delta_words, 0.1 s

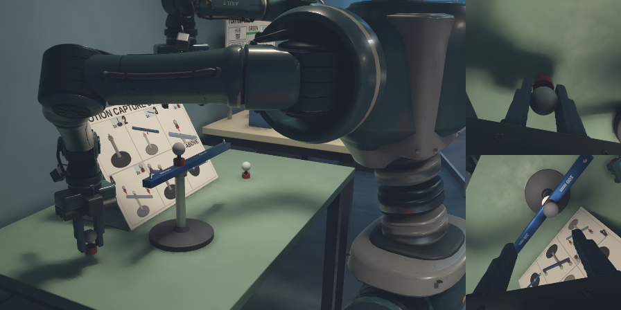R -107 192 1024, 0 100 0, -93 0 -36, 70. L -292 462 889, 0 100 1, 75 -1 66, 27. Base. Camera 507, 0 29 96, 100 0 0

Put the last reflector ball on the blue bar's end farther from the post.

R right 21 down 15 away 52 ccw 23 L right 1 up 51 tipaway 0 close 10 B500500500
